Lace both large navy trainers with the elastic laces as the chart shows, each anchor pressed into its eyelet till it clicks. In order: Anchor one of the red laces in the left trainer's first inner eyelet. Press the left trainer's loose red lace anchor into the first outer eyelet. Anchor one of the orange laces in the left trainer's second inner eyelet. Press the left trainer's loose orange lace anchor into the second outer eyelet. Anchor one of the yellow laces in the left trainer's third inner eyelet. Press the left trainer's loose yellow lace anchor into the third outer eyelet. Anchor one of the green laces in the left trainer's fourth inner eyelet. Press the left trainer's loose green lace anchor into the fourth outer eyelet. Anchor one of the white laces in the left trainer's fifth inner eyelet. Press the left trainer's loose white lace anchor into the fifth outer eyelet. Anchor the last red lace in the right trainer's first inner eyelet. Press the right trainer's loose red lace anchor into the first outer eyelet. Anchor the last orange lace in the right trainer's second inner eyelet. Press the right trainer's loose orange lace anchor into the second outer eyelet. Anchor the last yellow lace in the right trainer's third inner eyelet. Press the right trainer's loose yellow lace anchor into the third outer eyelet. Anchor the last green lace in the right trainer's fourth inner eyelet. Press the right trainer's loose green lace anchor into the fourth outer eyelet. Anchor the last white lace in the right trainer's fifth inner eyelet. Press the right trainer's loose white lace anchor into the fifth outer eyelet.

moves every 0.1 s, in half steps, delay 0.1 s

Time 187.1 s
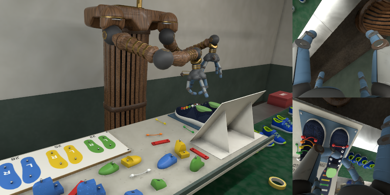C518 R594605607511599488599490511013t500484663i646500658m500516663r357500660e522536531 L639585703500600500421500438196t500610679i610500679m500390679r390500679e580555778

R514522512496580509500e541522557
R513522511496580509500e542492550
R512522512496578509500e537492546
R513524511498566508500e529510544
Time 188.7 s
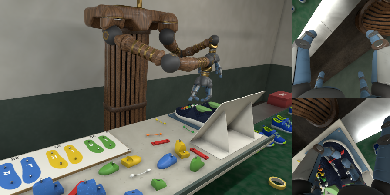C518 R600618611489598486576500435013t500484663i646500658m500516663r357500660e534543548 L639585703500600500421500438196t500610679i610500679m500390679r390500679e580555778

R495506499505470492500e490496483
R496506498507470491500
R496506498507470491500
R496506498505472492500
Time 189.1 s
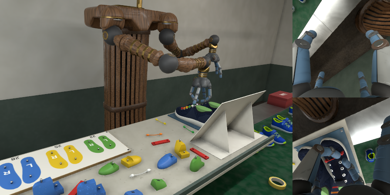C518 R600620611498599489589497455013t500484663i646500658m500516663r357500660e530543544 L639585703500600500421500438196t500610679i610500679m500390679r390500679e580556778

R496508498506476494500
R496508498502484496500
R496510498502492499500
R496510500
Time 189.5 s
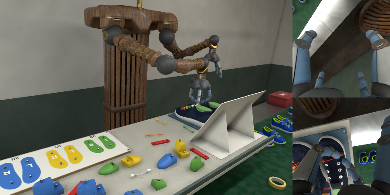C518 R600622611503600492595495469013t500484663i646500658m500516663r357500660e527545540 L639585703500600500421500438196t500610679i610500679m500390679r390500679e580556778

R497510499
R497508499
R497506499
R497504499
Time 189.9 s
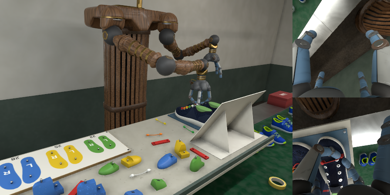C518 R600624610502600492595495469013t500484663i646500658m500516663r357500660e526546540 L639585703500600500421500438196t500610679i610500679m500390679r390500679e580556778

R497500499e504494502
hold
hold
hold
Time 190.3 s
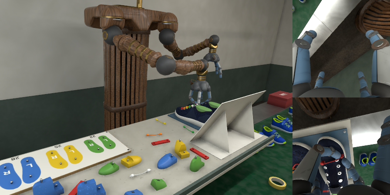C518 R600625610503600492595495469013t500484663i646500658m500516663r357500660e526545540 L639585703500600500421500438196t500610679i610500679m500390679r390500679e580555778

Rt500504500m500496500r497500497
Rt500505500m500495500
Rt500505500m500495500
Rt500505500m500495500
Rt500501499m500498498
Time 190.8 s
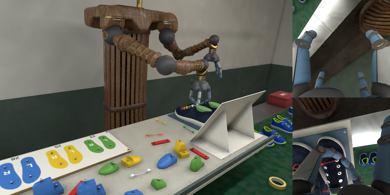C518 R600625610503600492595495469005t500488663i646500658m500513664r358500661e526546540 L639585703500600500421500438196t500610679i610500679m500390679r390500679e580555778

Rt500503497i498500502m500494495r498500498
Rt500504495i493500506m500491492r503500502
Rt500505495i490500508r506500505
Ri491500507r507500505
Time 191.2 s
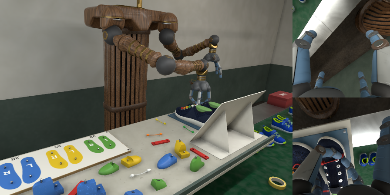C518 R600625610503600492595495469005t500488663i642500661m500512663r362500665e526545540 L639585703500600500421500438196t500610679i610500679m500390679r390500679e580555778

Ri492500506r505500503
Ri492500506m500492494r504500503
Ri492500505r507500504
Ri493500504r507500504
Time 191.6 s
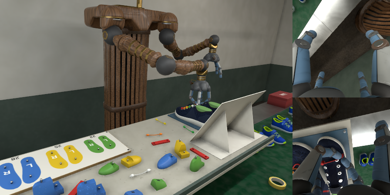C518 R600625610503600492595495469005t500488663i631500669m500512663r368500669e526546540 L639585703500600500421500438196t500610679i610500679m500390679r390500679e580555778

Rr504500502
Ri494500503r505500503
R498498501i494500503r506500503
R499494503i494500503
R499490503496502500500t500505496i495500503m499493495
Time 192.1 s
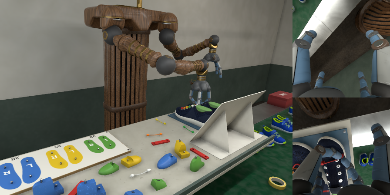C518 R600625610503600492595495469005t500488663i622500674m500512663r378500674e527546540 L639585703500600500421500438196t500610679i610500679m500390679r390500679e580555778

R498484504490510503500i495500502r503500501
R499482505484516508500r503500501
R500482504479520512500m500493495r503500501
R499484503477524512500
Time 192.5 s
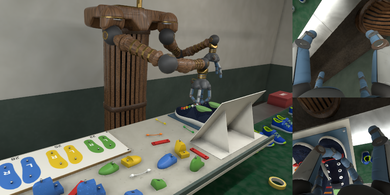C518 R600622611499599486593496463005t500488663i616500677m500512663r383500676e531543544 L639585703500600500421500438196t500610679i610500679m500390679r390500679e580555778

R495486499474524511500e543474556
R491490496472520512500e548456560
R490492495471520510500e546450561
R490492492471520510500e540456562
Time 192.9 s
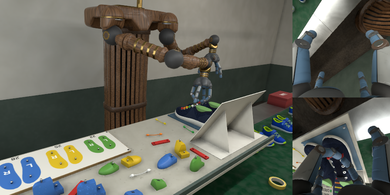C518 R600619610486594469586496449005t500488663i616500677m500512663r384500677e540537556 L639585703500600500421500438196t500610679i610500679m500390679r390500679e580555778

R490494492473518509500e536464564
R490496492477516509500e531468559
R491500493485510507500e520476541
R494500494492504502500e509486523
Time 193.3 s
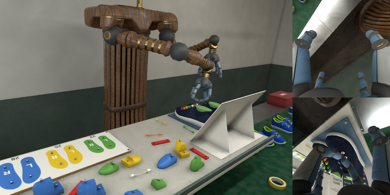C518 R598618607474585454578491439005t500488663i616500677m500512663r384500677e547528567 L639585703500600500421500438196t500610679i610500679m500390679r390500679e580555778

Re504496511
hold
hold
hold
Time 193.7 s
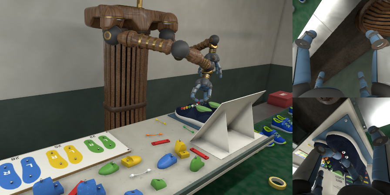C518 R597619607472583451577489437005t500488663i616500677m500512663r384500677e548526569 L639585703500600500421500438196t500610679i610500679m500390679r390500679e580556778

R496500500e502494508
Rm499494496e507488512
R497500502t500504497m499495496e504486511
R497502502i502500499r498500499e504488511
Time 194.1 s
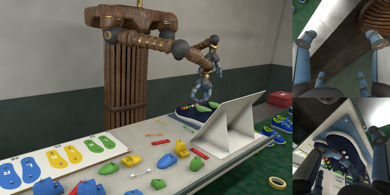C518 R597619606472583451577489438005t500488663i616500677m500512663r384500677e549524570 L639585703500600500421500438196t500610679i610500679m500390679r390500679e580555778

R498500501i503500499m500496497r497500499e504492511
R498504501i505500498r495500498e503504510
R498502501t500503497i505500498r495500498e502504508
R497504499i504500498r496500498
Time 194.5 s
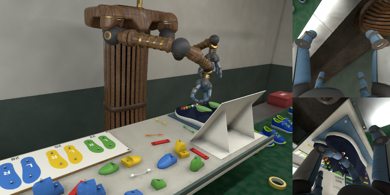C518 R597619607472583451577489438005t500488663i619500676m500512663r381500676e549523571 L639585703500600500421500438196t500610679i610500679m500390679r390500679e580555778

Rt500503498i503500498r497500498
Ri503500498r497500498
R498502501
R499502503i502500499r498500499
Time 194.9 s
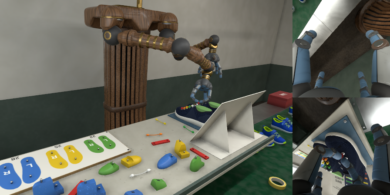C518 R597620607472583451577489438005t500488663i623500673m499512663r377500673e549523571 L639585703500600500421500438196t500610679i610500679m500390679r390500679e580556778

R499500503
R499500503
R499502503
R499502503
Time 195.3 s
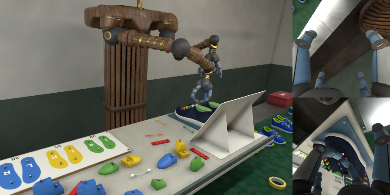C518 R598620607472583451577489438005t500488663i625500672m499512663r375500672e550523572 L639585703500600500421500438196t500610679i610500679m500390679r390500679e580556778

R499500503
hold
hold
Ri501500499m501496497r499500499
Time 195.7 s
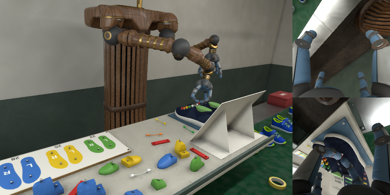C518 R599620608472583451577489438005t500488663i625500672m499512663r375500672e550524573 L639585703500600500421500438196t500610679i610500679m500390679r390500679e580556778

Rt500504497i502500499m501494496r498500499
Rt500508494m501488491
Rt500513490i499500501m501481485r501500501
R497500499t500514489i494500503m501479483r506500503
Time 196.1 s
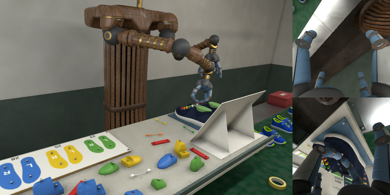C518 R599620608472583451577489438005t500488663i627500671m499512663r373500671e550524573 L639585703500600500421500438196t500610679i610500679m500390679r390500679e580556778

R496502498t500514488i493500503m501479482r506500503
R496504498i494500503m501478482r506500503
R496506498i495500503r506500503
R495508496i496500502
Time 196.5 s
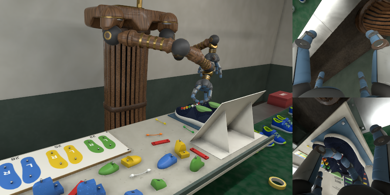C518 R599621608472583451577489438005t500488663i620500675m499513663r380500675e550524573 L639585703500600500421500438196t500610679i610500679m500390679r390500679e580555778

R495510496
R495510496
R495510496
hold
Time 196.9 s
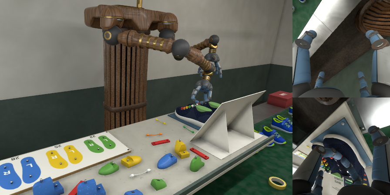C518 R598622608472583451577489438005t500488663i616500677m499513663r383500677e550525573 L639585703500600500421500438196t500610679i610500679m500390679r390500679e580556778

hold
R497498499
hold
hold
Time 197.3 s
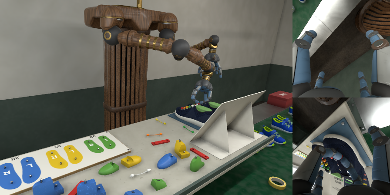C518 R598622608472583451577489438005t500488663i616500677m499512663r383500677e550525573 L639585703500600500421500438196t500610679i610500679m500390679r390500679e580556778

hold
R496498500
hold
hold
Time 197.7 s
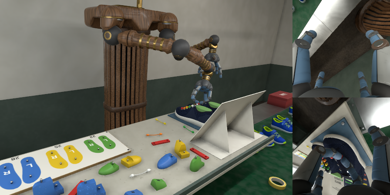C518 R598622607472583451577489438005t500488663i616500677m499513664r383500677e550525573 L639585703500600500421500438196t500610679i610500679m500390679r390500679e580556778

hold
Rt500513489
R497502499t500508492i509500496m501485487r492500496
R496506498t500499497i517500491m501497495r481500489
Rt500494500i522500487m501505499r476500485
Rt500494501i518500488m501507501r481500487
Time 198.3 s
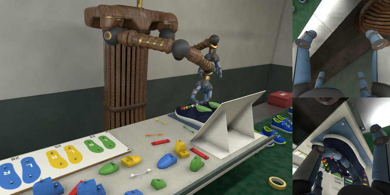C518 R598622607472583451577489438005t500488662i624500673m499512662r375500673e550525573 L639585703500600500421500438196t500610679i610500679m500390679r390500679e580555778

Rt500494502i513500490m501508502r487500490
Rt500498501i507500494m500503501
R496496500i505500496m500502501r497500497
R496490500
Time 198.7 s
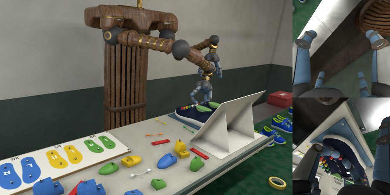C518 R598623607472583451577489438018t500481663i644500660m500518662r355500658e550525573 L639585703500600500421500438196t500610679i610500679m500390679r390500679e580556778

R497478499
R492466495499502498500e499476494
R477452481500506496500m500499500e498446478
R460444465499510494500e488436456
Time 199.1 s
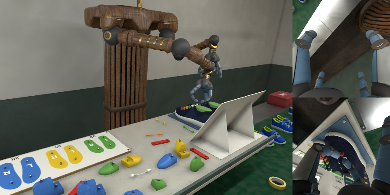C518 R598618607472583451577489437018t500481663i646500658m500519663r354500658e549522571 L639585703500600500421500438196t500610679i610500679m500390679r390500679e580555778

R440442447500514493500e468442424 Le502500496
R423444434505516490500e452446401
R408456429507516489500e434456386
R406456428509514488500e423460388
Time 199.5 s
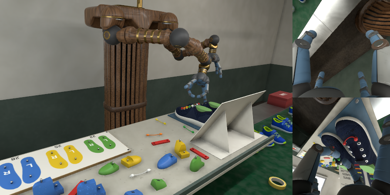C518 R586607597474585454570484431017t500481663i646500657m500518663r354500657e542508554 L639585703499600500421499438196t500610679i610500679m500390679r390500679e580556778

R405458431512514488500e414464393
R406458433512514488500e402462396
R406462433510514489500e396464404
R408466429511514491500e385468410
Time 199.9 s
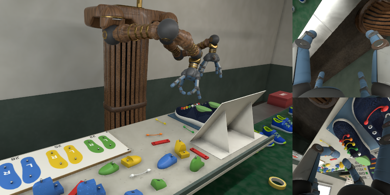C518 R567598582480591463561482423017t500481663i646500657m500518663r354500657e522499529 L639585703500600500421500438196t500610679i610500679m500390679r390500679e580556778

R414480428513514490500e380480418
R421504424511514491500e376498423
R433532419511516491500e382516436
R443556417514516492500e382536443
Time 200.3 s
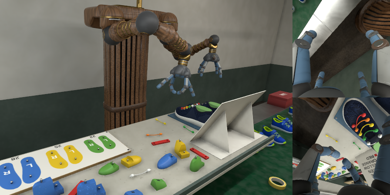C518 R549594566485595473552484416017t500481663i646500657m500518663r354500657e495494510 L639585703500600500421500438196t500610679i610500679m500390679r390500679e580556778

R449564416514514492500e382542452
R451566415511514491500e383542461
R451566415510514489500e381542469
R452566417512514488500e384542479
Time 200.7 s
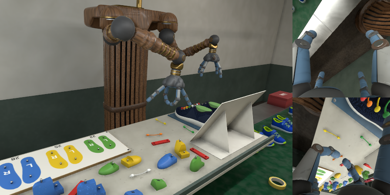C518 R539606550488598483542489410017t500481663i646500657m500518663r354500657e469502500 L639585703500600500421500438196t500610679i610500679m500390679r390500679e580556778

R449566416512514488500e381542485
R448566414512514488500e385552495
R452564417511514491500e391558501
R458556427511512491500
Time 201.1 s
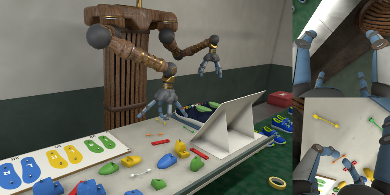C518 R528623530495600494531496405017t500481663i646500657m500518663r354500657e443512496 L639585703500600500421500438196t500610679i610500679m500390679r390500679e580556778

R470540446507508491500
R479526468502504496500
R490510487501502497500
hold
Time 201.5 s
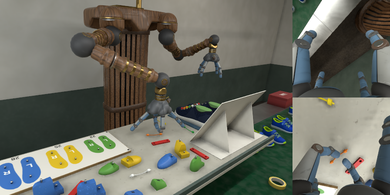C518 R521633518500600501524501403017t500481663i646500657m500518663r354500657e428520498 L639585703500600500421500438196t500610679i610500679m500390679r390500679e580556778

R498498501
hold
R498502501
R498510501498502501500
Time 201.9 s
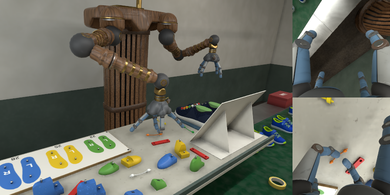C518 R521633517501600501524500403017t500481663i646500657m500518663r354500657e427521498 L639585703500600500421500438196t500610679i610500679m500390679r390500679e580556778

R500518500
R502524499500502500500
R500524500500502500500
R498518501
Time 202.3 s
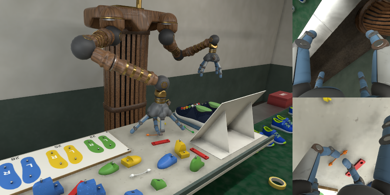C518 R522637517500600500523500403017t500481663i646500657m500518663r354500657e429524498 L639585703500600500421500438196t500610679i610500679m500390679r390500679e580556778

R498510501
hold
hold
Rt500501500
